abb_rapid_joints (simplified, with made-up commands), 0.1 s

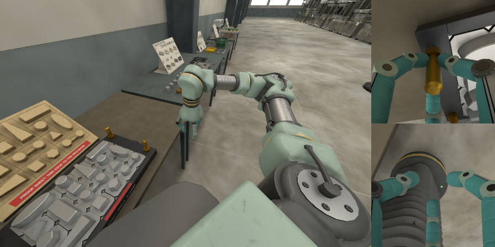R joints 90 58 -81 124 -126 121 -17, 401 -273 85, 0 0 -100, -75 -66 0, 40, tips 0 -29 146, 24 14 147, -25 14 147. L joints 99 73 -98 117 -122 109 -30, 401 384 61, 0 0 -100, 77 -64 0, 12, tips 0 15 146, 12 -7 146, -11 -6 145. Torso joints 325. Base. Camera 94 -45 494, 61 -40 -69, -55 -84 0
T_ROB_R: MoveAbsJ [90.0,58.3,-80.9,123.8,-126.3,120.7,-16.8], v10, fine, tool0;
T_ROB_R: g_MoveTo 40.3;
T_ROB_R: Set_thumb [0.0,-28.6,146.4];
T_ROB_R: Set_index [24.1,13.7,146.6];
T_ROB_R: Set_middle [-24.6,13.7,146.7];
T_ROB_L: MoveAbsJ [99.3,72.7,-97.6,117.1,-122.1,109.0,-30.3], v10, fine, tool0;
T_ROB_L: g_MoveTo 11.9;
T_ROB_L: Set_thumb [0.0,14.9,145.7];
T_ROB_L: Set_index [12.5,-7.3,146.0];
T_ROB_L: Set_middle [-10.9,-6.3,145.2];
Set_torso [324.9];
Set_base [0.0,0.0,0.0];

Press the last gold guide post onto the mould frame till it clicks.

T_ROB_R: g_MoveTo 40.6;
T_ROB_R: Set_thumb [0.0,-28.7,146.4];
T_ROB_R: Set_index [23.7,13.8,146.2];
T_ROB_R: Set_middle [-24.9,13.7,146.8];
T_ROB_L: MoveAbsJ [98.8,72.6,-97.6,117.1,-122.2,108.4,-30.0], v20, fine, tool0;
T_ROB_L: g_MoveTo 0.0;
T_ROB_L: Set_thumb [0.0,-0.9,137.8];
T_ROB_L: Set_index [-5.7,6.5,133.9];
T_ROB_L: Set_middle [4.6,2.8,135.6];
Set_base [0.0,0.1,0.0];
